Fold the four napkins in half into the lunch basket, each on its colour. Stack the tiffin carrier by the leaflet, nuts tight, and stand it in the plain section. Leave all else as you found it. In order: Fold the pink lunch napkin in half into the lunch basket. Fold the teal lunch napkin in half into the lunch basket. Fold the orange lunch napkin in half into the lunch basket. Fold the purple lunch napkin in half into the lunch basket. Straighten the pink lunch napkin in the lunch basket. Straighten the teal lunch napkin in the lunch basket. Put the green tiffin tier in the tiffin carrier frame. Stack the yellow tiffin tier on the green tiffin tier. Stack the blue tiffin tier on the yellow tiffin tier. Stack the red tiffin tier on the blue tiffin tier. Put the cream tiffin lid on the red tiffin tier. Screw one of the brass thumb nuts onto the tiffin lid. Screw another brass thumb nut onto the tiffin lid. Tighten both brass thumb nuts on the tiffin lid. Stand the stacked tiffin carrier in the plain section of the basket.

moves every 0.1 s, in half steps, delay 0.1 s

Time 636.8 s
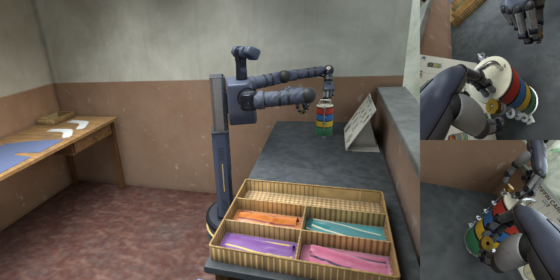C520 R646667812522597511588475541017t517531624i524563625m507562625r490543556l478542551e627616716 L690656829499600500527500596043t515482624i524425625m506424625r490459563l478460556e625614866

Rt501516495 L500500503500438500500r500500502e463496585
L498498503500430500500l501500502
L497498500500428500500
L500498497498430499500r500501501
L501498498498430499500e464476548
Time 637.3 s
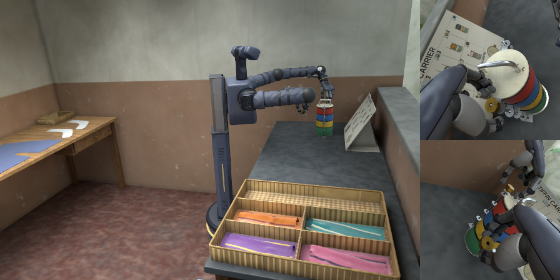C520 R646667812522597511588475541017t516531624i524563625m507562625r490543556l478542551e627616716 L690656829499600501470499595042t515482624i524425625m506424625r490459565l479460559e617613884

L500498500501430498500l500501501
L499498502500430500500
L499500502500430500500
L500500500500430500500
L500498500500428500500e495454494
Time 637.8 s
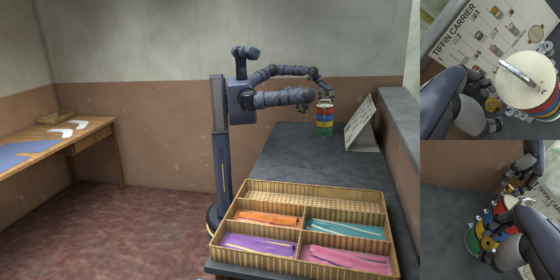C520 R646667812522597511588475541017t516531624i524563625m507562625r490543556l478542551e627616716 L690656829499600501419499558042t515482624i524425625m506424625r490460566l478461560e609605892

L500498500500428500500e500456483
L500498500501430498500e509464474
L501500498501430498500e515472466
L501498498500428500500e520474460
L500502500500428500500e523480452
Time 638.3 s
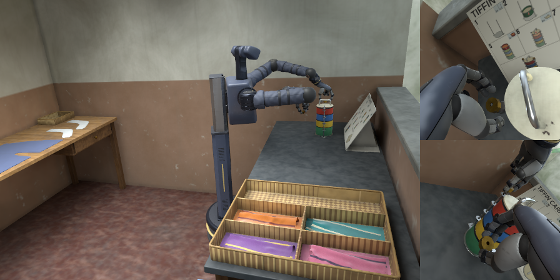C520 R646667812522597511588475541017t516531624i524563625m507562625r490543556l478542551e627615716 L690655829499600500400499497042t515482624i524425625m506424625r490460566l478461560e610595888

L500498500500430500500e525482446
L500500500502430501500e528486443
L500498500502430501500e529490439
L498500499502430501500e527496438
L498502499502430501500e527504438
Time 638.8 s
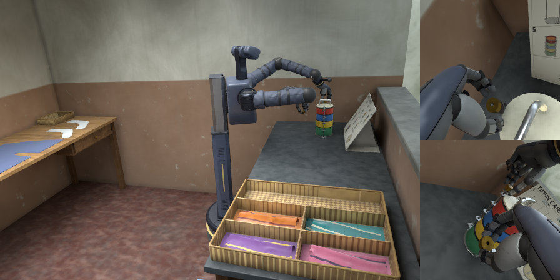C520 R646667812522597511588475541017t516531624i524563625m507562625r490543556l478542551e627615716 L690655830499600500423499436042t515482624i524425625m506424625r490460566l478461560e617591874

L500500500502430501500e527508435
L500500500500430500500e524512435
L498500499501442498500
L498500499502470501500
L498498499
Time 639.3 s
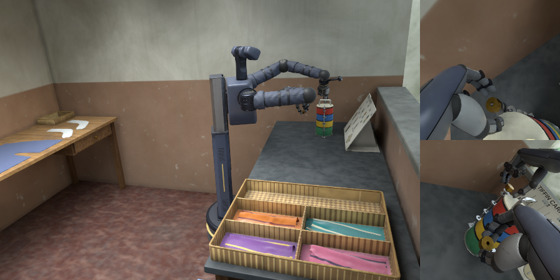C520 R647667812522597511588475541017t516531624i524563625m507562625r490543556l478542551e627616716 L690655829499600500471500404042t515482624i524425625m506424625r490460566l478461560e623593858

L499498502500500500500
hold
hold
L501500498t500495500i500505500m500505500
L503500500
Li500505500m500505500
